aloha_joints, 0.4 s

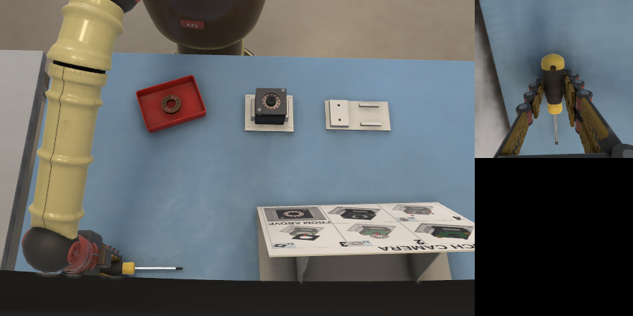R joints 6 69 10 41 4 61 -107, 846 -72 36, -1 7 -100, -99 -14 0, 30. Torso joints 327. Base. Camera 934 203 1029, -35 -3 -94, -13 99 1
[0.111, 1.209, 0.173, 0.710, 0.075, 1.062, -1.862, 0.23, 0.327, 0.000, 0.000, 0.000]

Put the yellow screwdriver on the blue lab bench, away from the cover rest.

[0.109, 1.207, 0.175, 0.712, 0.076, 1.061, -1.861, 0.00, 0.327, 0.000, 0.000, 0.000]
